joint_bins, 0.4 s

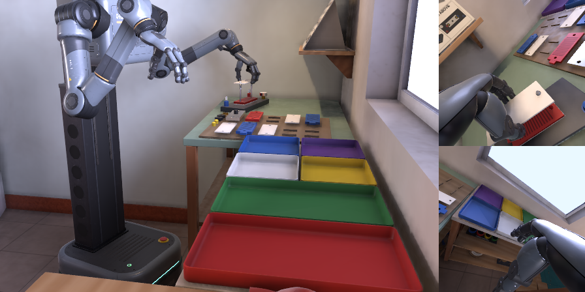R joints 11 18 -3 143 14 -115 20, 454 -247 1042, 0 0 -100, 100 0 0, 96, tips 17 -13 122, 29 106 123, 6 107 125, -18 107 121. L joints -25 32 44 124 58 -83 -17, 341 554 932, 0 1 -100, -100 0 0, 51, tips 17 -12 124, 27 -79 125, 6 -80 125, -13 -42 57. Torso joints 666. Base. Camera 1195 -1297 1198, -46 85 -28, 88 48 0

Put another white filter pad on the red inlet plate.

128 128 128 128 128 128 128 255 128 128 128 128 128 128 128 128 128 128 128 128 127 123 122 123 123 136 123 96 128 128 128 128 128 128 128 128 128 128 128 128 128 128 128 128
